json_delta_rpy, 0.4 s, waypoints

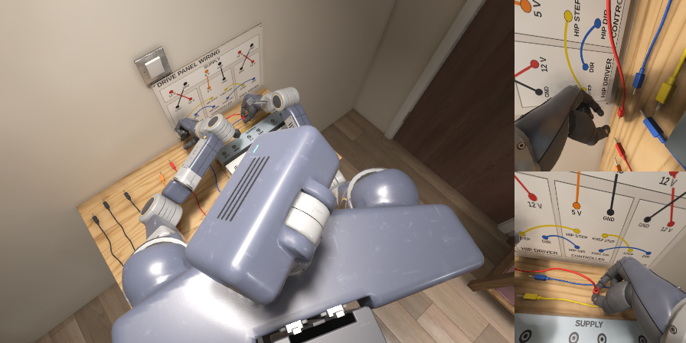R 633 -85 57, -1 43 -90, 100 7 2, 1, tips 15 35 124, 16 57 125, 6 45 64, -10 42 57, -22 42 52. L 602 151 58, -2 65 -76, -100 -5 -2, 10, tips 15 -29 125, 15 -64 126, 6 -44 74, -10 -40 66, -22 -39 59. Base. Camera -44 61 957, 44 -12 -89, -32 -95 -3

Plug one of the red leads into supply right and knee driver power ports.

{"right": {"position": {"x": -9.5, "y": 1.2, "z": -5.3}, "rotation": {"roll": 9.4, "pitch": 2.0, "yaw": -1.4}, "grip": 0.00, "thumb": {"thumb_x": 1.0, "thumb_y": 7.8, "thumb_z": -2.3}, "index": {"index_x": 1.6, "index_y": -8.2, "index_z": -2.8}, "middle": {"middle_x": 0.0, "middle_y": 0.0, "middle_z": -0.2}, "ring": {"ring_x": -0.2, "ring_y": 0.2, "ring_z": -0.3}, "little": {"little_x": 0.7, "little_y": -0.8, "little_z": -0.1}}, "left": {"position": {"x": 10.0, "y": -12.4, "z": -4.0}, "rotation": {"roll": -0.3, "pitch": 1.1, "yaw": 0.0}, "thumb": {"thumb_x": 0.2, "thumb_y": -0.1, "thumb_z": 0.0}, "index": {"index_x": -0.3, "index_y": -0.5, "index_z": 0.0}, "middle": {"middle_x": -0.1, "middle_y": 0.0, "middle_z": -0.7}, "ring": {"ring_x": -0.1, "ring_y": -0.7, "ring_z": -0.7}, "little": {"little_x": 0.2, "little_y": 0.1, "little_z": -0.1}}, "base": {"forward": -0.1, "left": -0.1, "turn_left": 0.0}}
